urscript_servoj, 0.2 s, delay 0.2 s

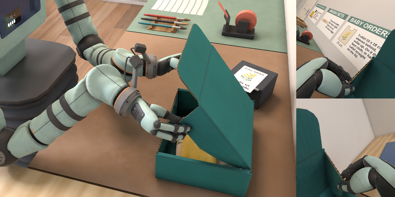R joints 26 12 -15 115 -9 -84 143, 588 -196 162, 89 31 -34, 33 -94 1, 1, tips 13 34 105, 19 49 106, 4 46 105. L joints 33 -5 -34 93 -43 -78 173, 587 13 162, 93 -36 -6, -36 -93 0, 2, tips 13 -32 104, 18 -47 106, 3 -46 106. Torso joints 226. Base. Camera 657 -693 642, -22 74 -63, 96 28 0
servoj([0.4490, 0.2031, -0.2700, 2.0079, -0.1549, -1.4588, 2.4969]) # right
rq_move(253) # right
set_thumb([0.013, 0.034, 0.105]) # right
set_index([0.019, 0.049, 0.106]) # right
set_middle([0.004, 0.046, 0.105]) # right
servoj([0.5694, -0.0818, -0.5857, 1.6226, -0.7482, -1.3651, 3.0128]) # left
rq_move(250) # left
set_thumb([0.013, -0.032, 0.104]) # left
set_index([0.018, -0.047, 0.106]) # left
set_middle([0.003, -0.046, 0.106]) # left
set_torso([0.226])
set_base([0.000, 0.000, 0.0000])

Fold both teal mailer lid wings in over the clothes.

servoj([0.4444, 0.2019, -0.2696, 2.0057, -0.1280, -1.4766, 2.4764]) # right
rq_move(255) # right
set_thumb([0.015, 0.042, 0.103]) # right
set_index([0.017, 0.041, 0.103]) # right
set_middle([0.004, 0.042, 0.104]) # right
servoj([0.5654, -0.0627, -0.6035, 1.6256, -0.7161, -1.3749, 3.0136]) # left
rq_move(255) # left
set_thumb([0.014, -0.039, 0.103]) # left
set_index([0.018, -0.041, 0.104]) # left
set_middle([0.004, -0.040, 0.104]) # left
set_base([0.000, 0.000, -0.0001])
